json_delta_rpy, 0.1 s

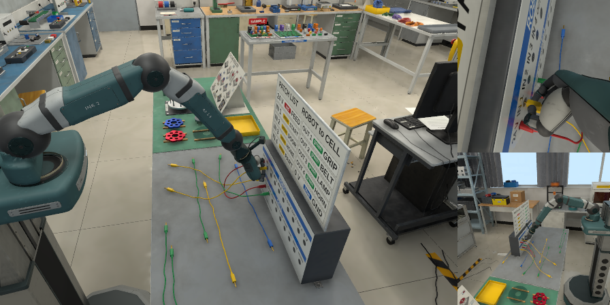R 759 109 160, 70 53 -47, -8 -59 -80, 2, tips 17 34 107, 18 57 109, 7 45 63. Base. Camera 354 -718 889, 24 78 -58, 96 -29 1

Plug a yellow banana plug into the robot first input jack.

{"arm": {"position": {"x": 1.2, "y": -0.5, "z": 0.2}, "grip": 0.00}}
